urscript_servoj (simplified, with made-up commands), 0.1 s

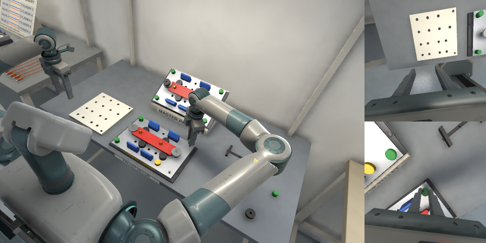R joints 101 28 -98 102 -81 85 -62, 589 -97 71, 0 0 -100, -71 -71 0, 22. L joints 104 84 -76 121 106 -113 40, 399 493 185, 0 0 -100, 0 -100 0, 66. Torso joints 623. Base. Camera -45 -347 867, 64 31 -71, 52 -85 9
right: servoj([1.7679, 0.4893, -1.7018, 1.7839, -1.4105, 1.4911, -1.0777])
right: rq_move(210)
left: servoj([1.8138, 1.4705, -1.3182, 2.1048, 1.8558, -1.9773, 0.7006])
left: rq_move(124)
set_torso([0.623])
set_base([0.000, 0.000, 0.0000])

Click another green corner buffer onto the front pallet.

right: servoj([1.7647, 0.4895, -1.7026, 1.7862, -1.4133, 1.4875, -1.0754])
right: rq_move(255)
set_base([0.000, 0.000, -0.0001])
